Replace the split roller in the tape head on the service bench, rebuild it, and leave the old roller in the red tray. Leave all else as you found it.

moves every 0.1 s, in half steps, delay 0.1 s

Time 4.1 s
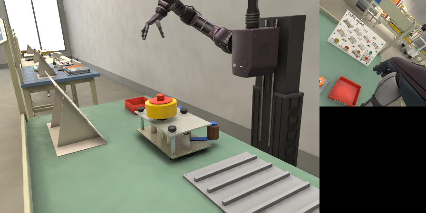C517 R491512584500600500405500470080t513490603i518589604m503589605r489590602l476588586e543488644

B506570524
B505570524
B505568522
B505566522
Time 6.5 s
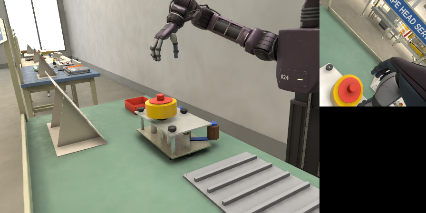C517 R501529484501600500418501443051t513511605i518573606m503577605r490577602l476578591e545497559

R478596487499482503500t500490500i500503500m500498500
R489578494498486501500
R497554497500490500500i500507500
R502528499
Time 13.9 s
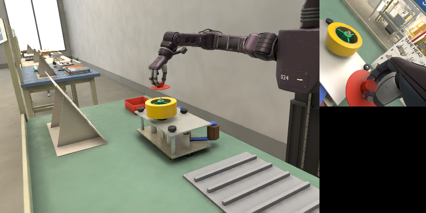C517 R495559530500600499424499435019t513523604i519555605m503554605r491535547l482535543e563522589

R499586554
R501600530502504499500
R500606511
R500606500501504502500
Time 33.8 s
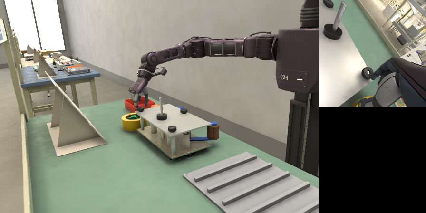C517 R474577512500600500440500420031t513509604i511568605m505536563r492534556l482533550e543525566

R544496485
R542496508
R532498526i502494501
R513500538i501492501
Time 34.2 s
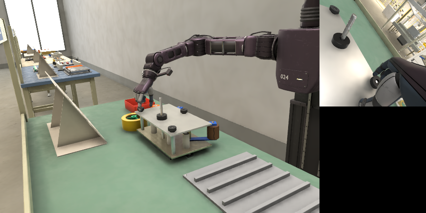C517 R481577509500600500441500420035t513509604i513577605m505536563r492534556l482533550e545524571

R492500542i500490500
R472500534i497489500
R457502523i494489499
R455504500i493497499
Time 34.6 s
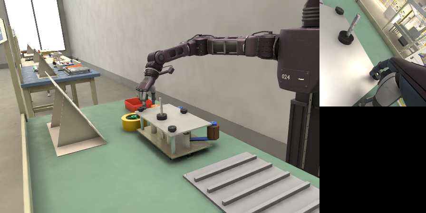C517 R481576514500600500442500419030t513509604i519567605m505536563r492534556l482533550e546525572

R473504474i498502500
R496496461i499504500
R515494462i500505501
R532496473i501505500
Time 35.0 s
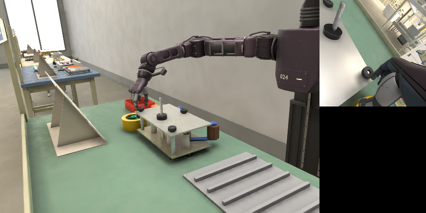C517 R474577511500600501440501420030t513509604i511567605m505536563r492534556l482533550e542525566

R544498487
R542498509i503498500
R532498526i502494501
R512498536i501491501
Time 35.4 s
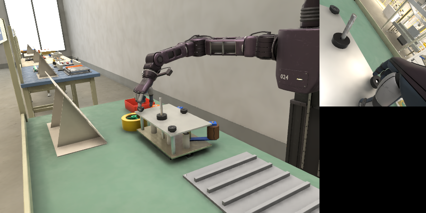C517 R481577509500600500441500420035t513509604i514577605m505536563r492534556l482533550e546525571

R492498542i499489501
R472500534i498489500
R459502522i495490499e488498481
R456504498i495499499e481494469
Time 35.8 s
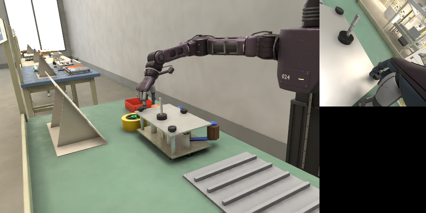C517 R481576515500600500442500419029t513509604i518565606m505536563r492534556l482533550e546525572

R473500474i497503500
R496496461i498505500
R515494462i499506500
R532496473i501505500
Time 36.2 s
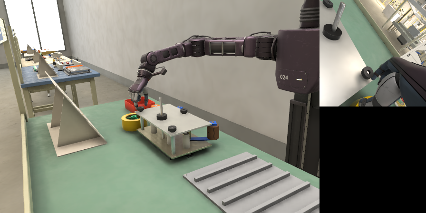C517 R474577512500600500440501420029t513509604i512566605m505536563r492534556l482533550e543524566

R544498487i502502500
R542498509
R532498526i502495501
R513500538i501492501
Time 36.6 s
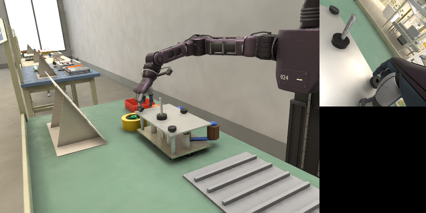C517 R481576509500600500441500420035t513509604i513578605m505536563r492534556l482533550e545524571

R494500541i500489501
R474500533i497488500
R457502523i494487500
R453504505i492494499
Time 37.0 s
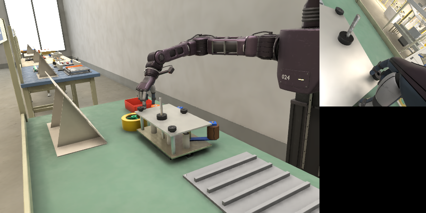C517 R480576515500600500442500419029t513509604i518564606m505536563r492534556l482533550e546525571

R469504475i498502500
R496498461i499505500
R513494463
R518496474i501506500
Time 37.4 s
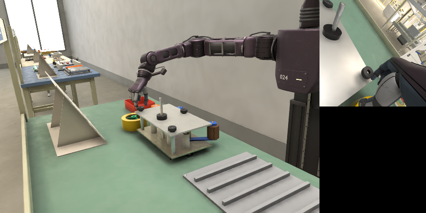C517 R474577512500600500440501420030t513509604i511567605m505536563r492534556l482533550e542525566

Ri502502500
hold
Ri501498500
R503498501
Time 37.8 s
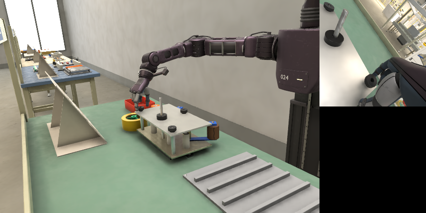C517 R476576509500600500440500420033t513509604i513572605m505536563r492534556l482533550e542525566

hold
Ri500497500
Ri500496500
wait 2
R521498498i500495500e509490513
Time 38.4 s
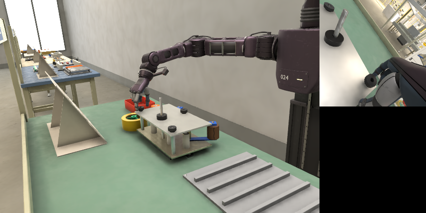C517 R476576509500600500441500420033t513509604i513572605m505536563r492534556l482533550e542525566

R536498499
R540498510i501493500
R533498526i501490500
R513498538i500489500
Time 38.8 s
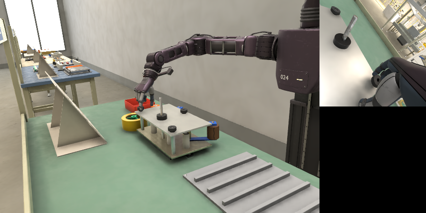C517 R482576510500600500441500419034t513509604i514574605m505536563r492534556l482533550e546523571

R491498542i499489500
R471500530
R465502509i499502500
R467498487i499505500
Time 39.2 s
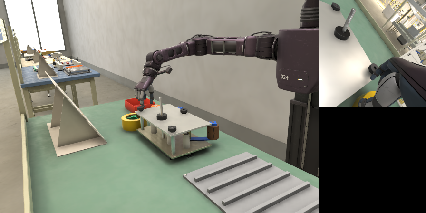C517 R477576517500600500440500420029t513509604i513564605m505536563r492534556l482533550e546524571

R478498472i500506500
R496498463i500504500
R513498463i500504500
R531498469
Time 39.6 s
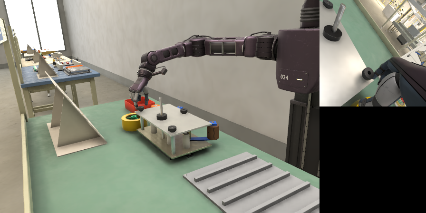C517 R475576511500600500440500420032t513509604i511571605m505536563r492534556l482533550e543524566

R543498483
R542496508i503497501
R532498526i503494501
R513498538i501491501
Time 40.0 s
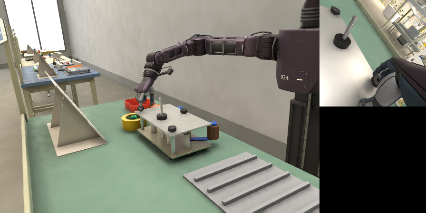C517 R482576510500600500441500419036t513509604i515578605m505536563r492534556l482533550e546524571

R494500541i500489500e509500513
R472500532i498491500e499496496
R462500513
R467500487i498502500
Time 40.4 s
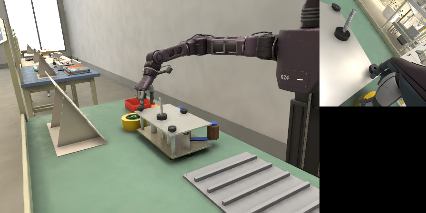C517 R477576517500600500441500420029t513509604i515566606m505536563r492534556l482533550e545524571

R478498470i498504500
R492498462
R504498460i500503500
R505498464
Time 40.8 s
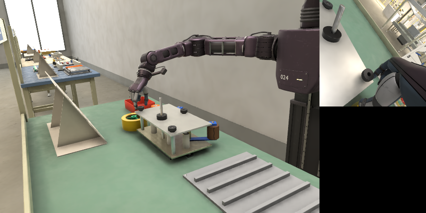C517 R474576510500600500440501420032t513509604i512570606m505536563r492534556l482533550e542524565

R499498470
R497500482
hold
hold
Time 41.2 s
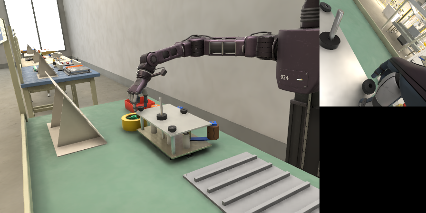C517 R474576506500600500441501420032t513509604i513570606m505536563r492534556l482533550e540524562

R503498501
hold
Rt500505500i500496500
hold
Rt500505500i500496500
Rt500504500i500495500
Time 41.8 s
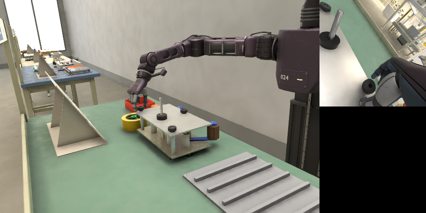C517 R474576506500600500440500420026t513513604i513567606m505536563r492534556l482533550e541524562

Rt500504500i500495500
Rt500504500i500494500
Rt500504500i500494500
Rt500504500i500494500
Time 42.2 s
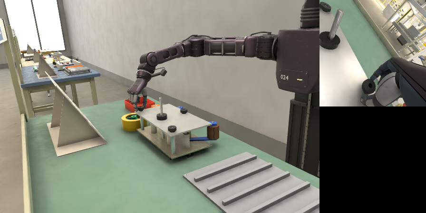C517 R474576506500600500440500420019t513517604i513561606m505536563r492534556l482533550e541524562

Rt500504500i500494500
Rt500504500i500494500
Rt500501500i500499499
Rt500504499i501493498m500500499r500500499l500500499
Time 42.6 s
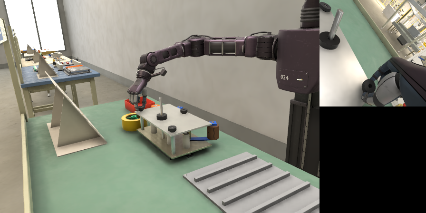C517 R474576506500600500440500420014t513520605i513557606m505536563r492534556l482533550e540524562

Rt500510498i501488497m500500497r500500498l500500498
Rt501514497i502484496r500500497l501500498
R502498499500498500500m500500497l501500498
R503498501500492500500t501514496i502485495m500500497r500500498l501500498
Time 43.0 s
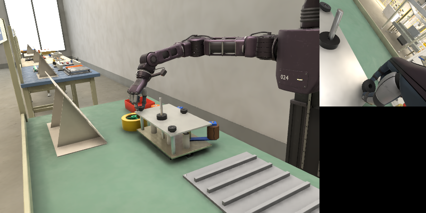C517 R474576506500600500441500420012t513521605i513556606m505536560r492534554l482533549e540524562

R504498500500484500500r500500498l500500498
R504498500500476500500m500500497r500500498l500500498
R502498499500472500500r500500498l500500498
R504498499500468500500
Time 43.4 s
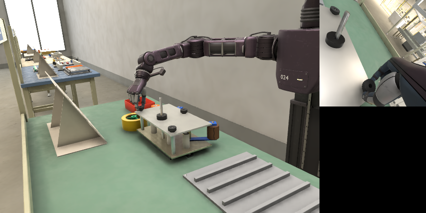C517 R474576506500600500454501411012t513522604i512556605m505537556r492534551l483533546e539526560

R504498499500468500500m500500498r500500498l500500498
R503498501500468500500
R503498501500474500500
R504498499500480500500m500501498r499501498l500501499
